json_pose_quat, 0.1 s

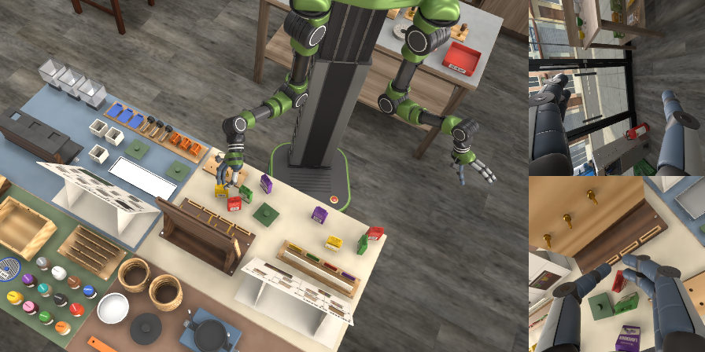R 474 -487 998, 49 -32 -81, -79 -55 -27, 15, tips 0 -16 145, 12 16 147, -12 15 146. L 443 523 1060, 67 56 -50, -38 -32 -87, 126, tips 0 75 145, 12 -74 147, -12 -74 147. Base. Camera 1331 -444 2602, -49 6 -87, -1 100 8
{"right": {"position": [0.474, -0.487, 0.998], "rotation": [0.015, 0.825, -0.473, 0.308], "gripper": 0.015, "thumb": [0.000, -0.016, 0.145], "index": [0.012, 0.016, 0.147], "middle": [-0.012, 0.015, 0.146]}, "left": {"position": [0.443, 0.523, 1.060], "rotation": [0.455, -0.783, 0.367, -0.212], "gripper": 0.126, "thumb": [0.000, 0.075, 0.145], "index": [0.012, -0.074, 0.147], "middle": [-0.012, -0.074, 0.147]}, "base": [0.000, 0.000, 0.000]}

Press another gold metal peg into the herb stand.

{"right": {"position": [0.427, -0.483, 0.973], "rotation": [0.001, 0.831, -0.518, 0.204], "gripper": 0.016, "thumb": [0.000, -0.017, 0.145], "index": [0.012, 0.017, 0.146]}}
